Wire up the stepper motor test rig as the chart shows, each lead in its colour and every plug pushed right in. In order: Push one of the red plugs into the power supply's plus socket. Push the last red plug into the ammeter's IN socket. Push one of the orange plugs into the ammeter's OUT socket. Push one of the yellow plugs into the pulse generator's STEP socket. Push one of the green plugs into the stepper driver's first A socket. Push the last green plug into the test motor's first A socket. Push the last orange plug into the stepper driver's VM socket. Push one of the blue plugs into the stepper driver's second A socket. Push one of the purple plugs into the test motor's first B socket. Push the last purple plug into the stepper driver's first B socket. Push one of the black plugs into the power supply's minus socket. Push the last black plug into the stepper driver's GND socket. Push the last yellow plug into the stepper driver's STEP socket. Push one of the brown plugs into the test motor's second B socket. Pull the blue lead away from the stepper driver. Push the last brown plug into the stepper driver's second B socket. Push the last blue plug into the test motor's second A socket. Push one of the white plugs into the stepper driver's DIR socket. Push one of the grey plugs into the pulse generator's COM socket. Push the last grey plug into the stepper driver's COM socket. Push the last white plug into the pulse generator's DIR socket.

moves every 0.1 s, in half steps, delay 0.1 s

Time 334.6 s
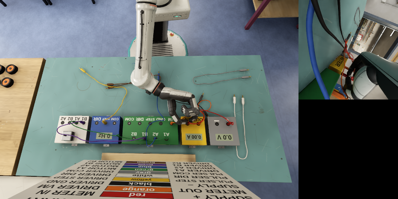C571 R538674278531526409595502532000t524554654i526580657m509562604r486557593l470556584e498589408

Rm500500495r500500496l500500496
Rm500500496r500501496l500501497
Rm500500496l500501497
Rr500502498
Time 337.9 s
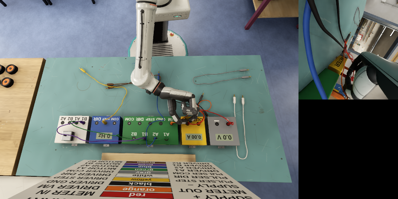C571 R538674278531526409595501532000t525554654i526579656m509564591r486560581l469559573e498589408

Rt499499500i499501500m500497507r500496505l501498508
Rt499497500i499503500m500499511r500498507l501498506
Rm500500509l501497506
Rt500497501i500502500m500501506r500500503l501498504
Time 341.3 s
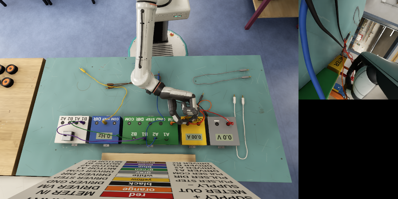C571 R538673278531526408595501532000t523555655i526578657m509564590r486560580l469559573e498589408

R500510502t503515492i503485491
R500510502502500500500t503517491i503483490
R502510502t504519490i504481489
hold
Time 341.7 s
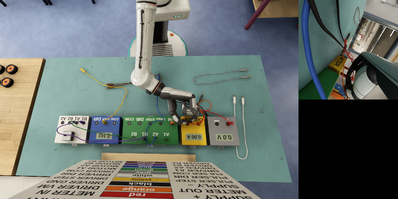C571 R538673278531526409595501532000t523555655i530579658m509564589r486561580l469559573e498589408

hold
Rl500500499
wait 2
R500504500t506516491i503485491r499500499
R500500500t506512494i503488494
R500498500t505510495i502490495
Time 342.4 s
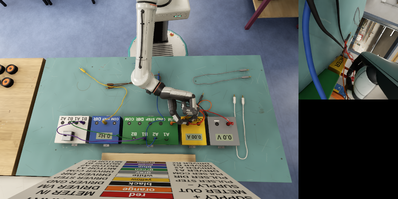C571 R538674278531526409595502532000t520555655i526578657m509564589r485561579l468559572e498589408

R500496498t505509496i502492496
R500494498t504507496
R500492498t504507497i501494497
Rt502506497
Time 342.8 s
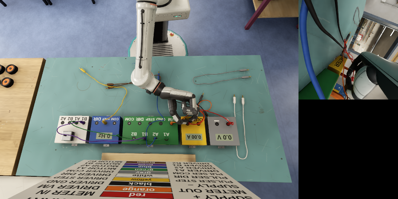C571 R538673278531527409595501532000t523555655i527578657m509564589r485561579l468559572e498589408

Rt502506497i500495498
Rr500500501l501500501
Rt501505497m500500501
Rt501505498i501496498m500500502r500500501l501499502
Rt501502498i501498498m500498504r500499502l501499502
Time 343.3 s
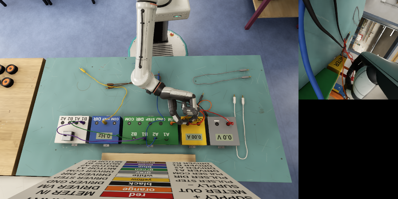C571 R538673278531527409595501532000t524555655i526578657m509564590r485561580l469559573e498589408

Rt501498499i500503499m500499506r501497508l501497507
Rt500495500i499506500m499499512r500497511l502496507
Rt500494500m499500512r500498509l501498508
Rt500495500r500499506l500500505
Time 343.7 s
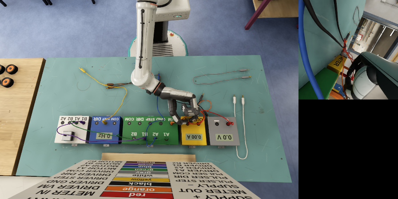C571 R539673278531526409595501532000t524552654i526582657m509562600r486557590l470555580e498589408

Rt500496500l500500502
Rl500500502
hold
Rt500498501
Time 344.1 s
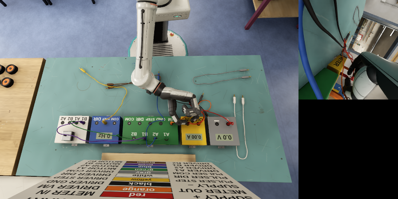C571 R539673278531526409595501532003t524549654i525584657m509562605r486557594l469555584e498589408

hold
hold
R497496506
R494492509t500499501
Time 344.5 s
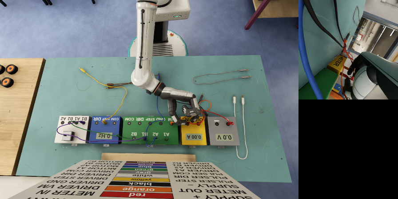C571 R539673278531526409595501532004t525548655i525584657m509562605r486557594l469555585e498588408

R494484513t500500501
R495476515
R495466515t499499500
R497460516i500501500
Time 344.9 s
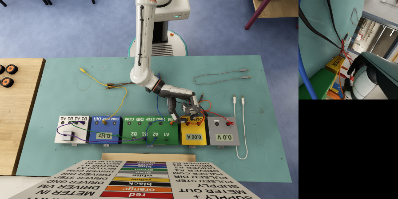C571 R538669280531526408595501532004t525548655i525584657m509562605r486557594l469555585e498584411

R501456518502500498500
R502452523509500497500
R506454527515498496500
R508458528521498493500
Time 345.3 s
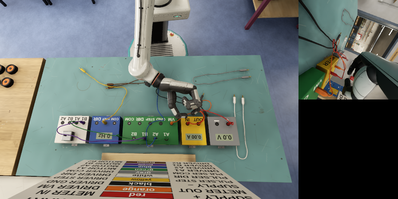C571 R538660285531530410595499532005t524548655i526585657m509562605r486557594l469555585e499577417

R513470529526500492500
R516478527525500494500
R516484525525500494500
R514486525527500494500
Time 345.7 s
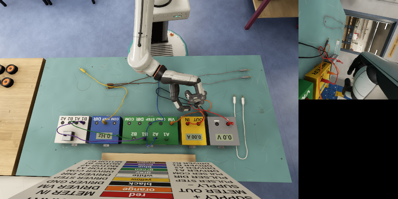C571 R541655291533545417594488531005t524548655i526585657m509562605r486557594l469555585e500572421

R514490523527500494500
R514494523527502496500
R515498521527502496500
R515496521527502496500
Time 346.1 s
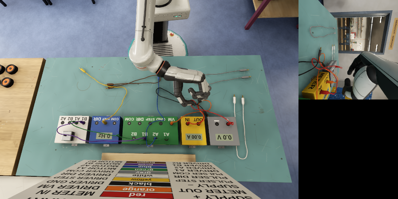C571 R544655297533560427594479526005t524548655i526585657m509562605r486557594l469555585e501571423

R515500521527502496500
R515502519527504498500
R515506517529506499500
R515506517529506499500
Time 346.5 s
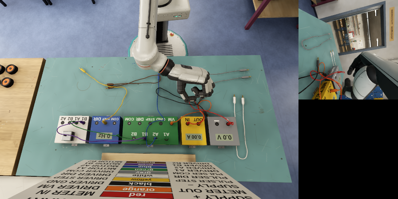C571 R547656301533573441594472518005t524548655i526585657m509562605r486557594l469555585e503570423

R515508517526506500500
R514506514526506500500
R512508514526506500500
R512510512526508500500
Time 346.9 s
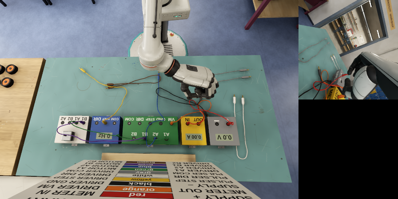C571 R551659305531585456595469507005t524548655i526585657m509562605r486557594l469555585e505571421

R512514510528510503500
R512514510528510503500
R511514510526510502500
R511516510526512504500
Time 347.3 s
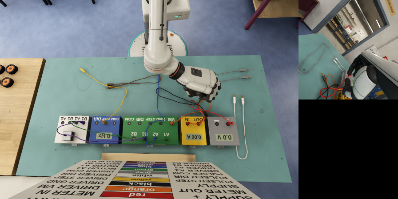C571 R553663308527593473595471493005t524548655i526585657m509562605r486557594l469555585e506574419

R511520510526512504500
R512520510524512504500
R511520510524514504500
R511520508524514504500
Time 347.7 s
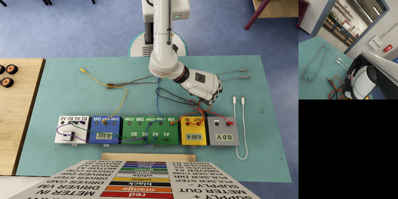C571 R556668311522597490595477479005t524548655i526585657m509562605r486557594l469555585e508577416

R509524508523514506500
R509528508523514506500
R507528507523516506500
R507530505523516508500
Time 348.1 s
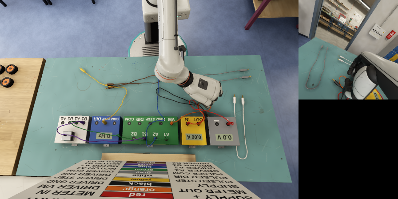C571 R558674314518598507593486465005t524548655i526585657m509562605r486557594l469555585e510581413

R510536504521516508500
R510540502519514507500
R506542503515510505500
R501542504510506502500
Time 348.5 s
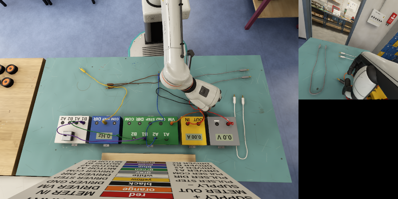C571 R559683315514597522588498453005t524548655i526585657m509562605r486557594l469555585e513587408

R500536502504502501500
R500526500502500500500
R500514502
hold
